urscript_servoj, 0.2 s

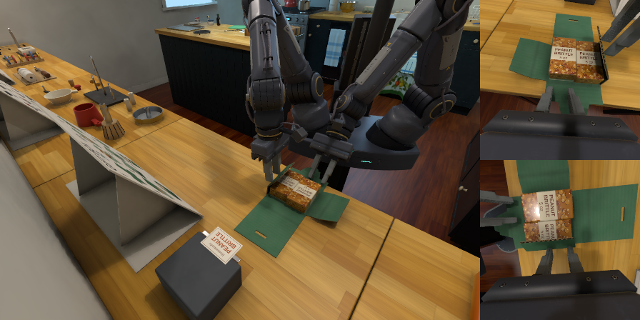R joints 17 23 19 101 -25 56 -56, 460 -235 936, 5 13 -99, 94 -35 0, 28. L joints -60 45 -9 121 -107 28 131, 396 -110 898, 64 -24 -73, -35 -94 0, 30. Torso joints 480. Base. Camera 951 -160 1374, -74 -26 -62, -31 95 -3
servoj([0.3004, 0.4084, 0.3364, 1.7675, -0.4299, 0.9764, -0.9709]) # right
rq_move(190) # right
servoj([-1.0528, 0.7851, -0.1600, 2.1038, -1.8707, 0.4807, 2.2862]) # left
rq_move(187) # left
set_torso([0.480])
set_base([0.000, 0.000, 0.0000])

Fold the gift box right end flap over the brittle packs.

servoj([0.2697, 0.4251, 0.3382, 1.7543, -0.4372, 0.9851, -0.9367]) # right
servoj([-1.0423, 0.8030, -0.1589, 2.0969, -1.8719, 0.4636, 2.2852]) # left
set_torso([0.479])
set_base([0.000, 0.000, -0.0002])
